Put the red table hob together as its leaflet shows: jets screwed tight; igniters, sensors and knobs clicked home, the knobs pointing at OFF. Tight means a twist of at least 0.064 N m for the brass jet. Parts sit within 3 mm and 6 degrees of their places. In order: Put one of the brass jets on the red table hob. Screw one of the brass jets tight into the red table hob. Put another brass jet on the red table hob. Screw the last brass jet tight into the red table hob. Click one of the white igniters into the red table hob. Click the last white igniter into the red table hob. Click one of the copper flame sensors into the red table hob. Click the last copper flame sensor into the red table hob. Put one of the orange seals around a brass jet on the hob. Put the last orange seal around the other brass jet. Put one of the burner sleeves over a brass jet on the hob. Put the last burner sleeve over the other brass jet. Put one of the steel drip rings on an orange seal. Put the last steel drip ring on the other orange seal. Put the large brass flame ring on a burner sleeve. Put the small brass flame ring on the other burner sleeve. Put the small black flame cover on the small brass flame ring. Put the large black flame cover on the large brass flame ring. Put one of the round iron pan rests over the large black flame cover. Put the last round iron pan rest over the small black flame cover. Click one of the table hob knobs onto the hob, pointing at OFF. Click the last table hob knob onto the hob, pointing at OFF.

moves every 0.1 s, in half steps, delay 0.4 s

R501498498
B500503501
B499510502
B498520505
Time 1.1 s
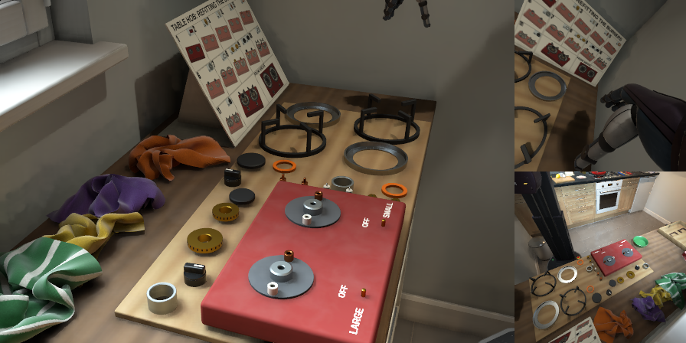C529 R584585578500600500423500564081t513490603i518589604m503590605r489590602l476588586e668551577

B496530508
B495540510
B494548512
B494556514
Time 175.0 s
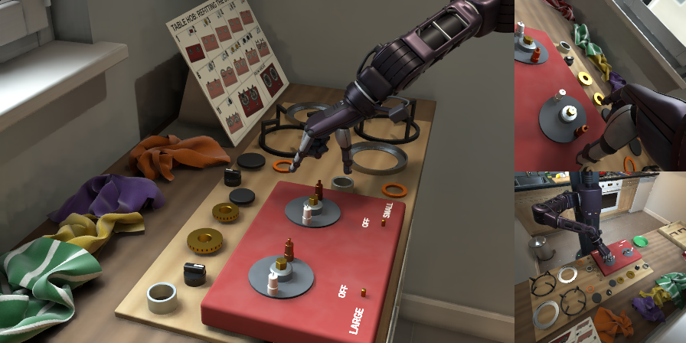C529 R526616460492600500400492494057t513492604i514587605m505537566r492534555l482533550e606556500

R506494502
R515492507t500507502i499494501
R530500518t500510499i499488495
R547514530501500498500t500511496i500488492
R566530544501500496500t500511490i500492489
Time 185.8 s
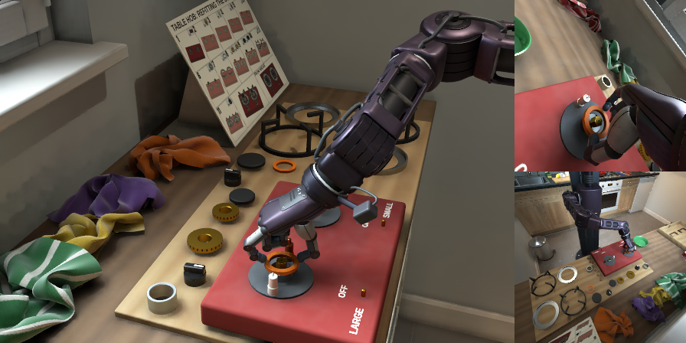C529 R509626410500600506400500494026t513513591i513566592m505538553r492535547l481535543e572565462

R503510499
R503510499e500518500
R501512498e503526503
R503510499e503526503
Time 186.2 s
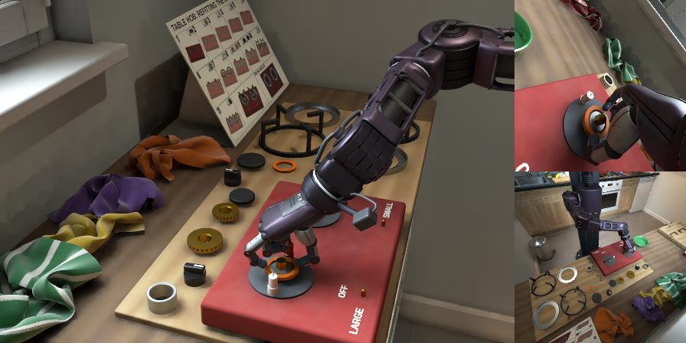C529 R509628410499600506400500494026t513513591i513566592m505538553r491535547l481535543e572568462

R503506499
hold
R501500498
hold
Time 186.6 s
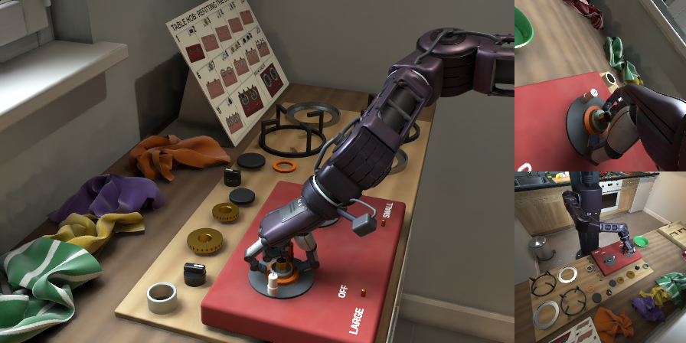C529 R509630410500600506400500494026t513513591i513566592m505538553r491535547l481535543e572571463

hold
R503500499
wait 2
Rt500503499i500497499
R503498499t500499500i500499500
Rt498498500i500502500
Rt500495502i500504502
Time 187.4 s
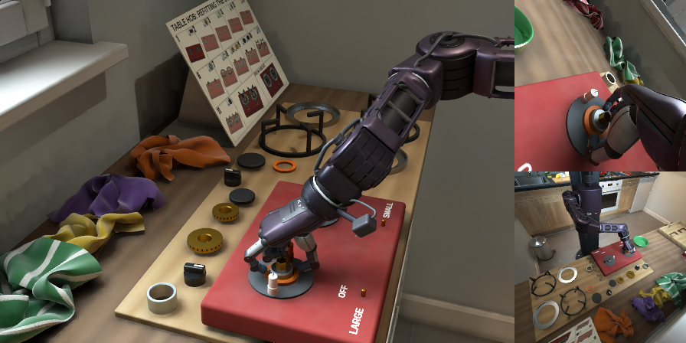C529 R509630410499600506400500494027t513513591i513566591m505538553r492535547l481535543e572572463

Rt500495503i500505503
hold
hold
hold
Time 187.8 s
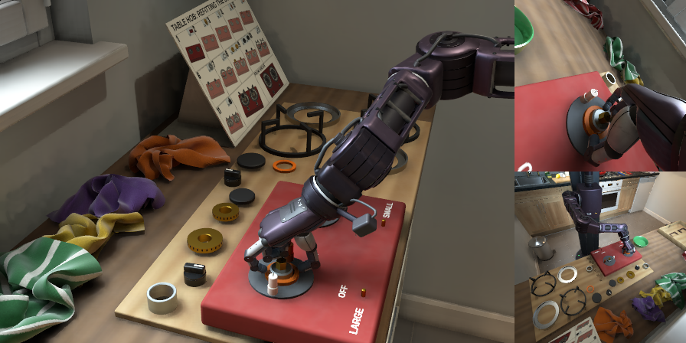C529 R509630410500600506400500494028t512512591i513567592m505538553r492535547l481535543e572572463

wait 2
R501490498
R501474498
R501456511t500499501i500501501m500499504r500500501l500499503
R502446532500504500500m500499506r500499505
R505448558500510500500m500499506r500500504l501498505
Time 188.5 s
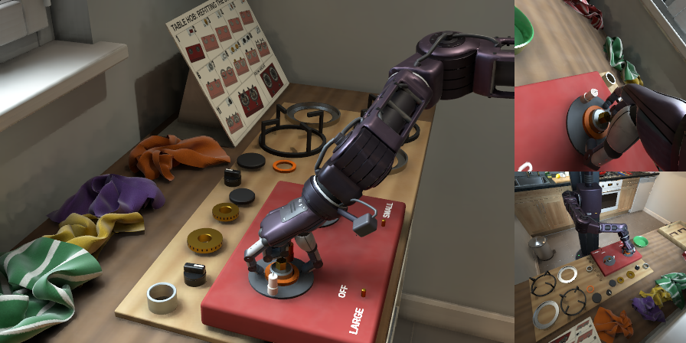C529 R509630410500600506400500494035t513507594i513572594m505538553r491535547l481535543e572572463

R506462580500516500500t500499500m500500505r500499503l500500503
R508478593500520500500r500500502l500500502e531478554
R507486603499526502500m500500502l500500501e535482555
R506492607497528501500r500500502l500500501e537488554
